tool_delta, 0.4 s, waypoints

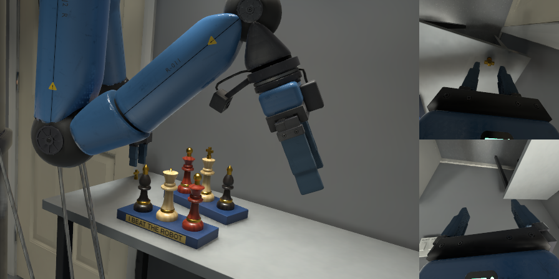R 150 139 553, 45 89 -9, 25 -3 97, 94. L -221 401 1487, 1 100 0, 44 0 90, 41. Base. Camera 467, 2 19 98, 99 -10 0

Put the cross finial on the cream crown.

R500500500 L502500540500501499500 B500500500
